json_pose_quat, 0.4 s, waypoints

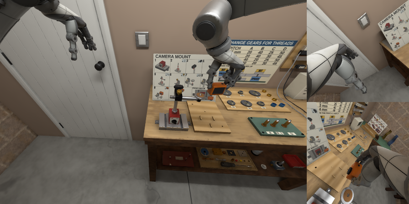R 545 -230 247, 0 1 -100, 13 -99 -1, 51, tips 13 17 134, 26 83 136, 7 84 135, -11 47 60. L 586 293 354, 0 0 -100, -100 0 0, 104, tips 9 10 133, 25 -112 135, 7 -113 135, -11 -113 131. Base. Camera 141 6 485, 77 4 -64, 5 -100 0
{"right": {"position": [0.545, -0.230, 0.247], "rotation": [0.003, -0.998, -0.065, 0.001], "gripper": 0.051, "thumb": [0.013, 0.017, 0.134], "index": [0.026, 0.083, 0.136], "middle": [0.007, 0.084, 0.135], "ring": [-0.011, 0.047, 0.060]}, "left": {"position": [0.586, 0.293, 0.354], "rotation": [0.001, 0.707, -0.707, -0.001], "gripper": 0.104, "thumb": [0.009, 0.010, 0.133], "index": [0.025, -0.112, 0.135], "middle": [0.007, -0.113, 0.135], "ring": [-0.011, -0.113, 0.131]}, "base": [0.000, 0.000, 0.000]}

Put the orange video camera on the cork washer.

{"right": {"position": [0.534, -0.193, 0.271], "rotation": [-0.002, -0.911, -0.413, 0.000], "gripper": 0.036, "thumb": [0.015, 0.038, 0.130], "index": [0.025, 0.072, 0.134], "middle": [0.006, 0.074, 0.133]}, "left": {"position": [0.586, 0.292, 0.354]}}
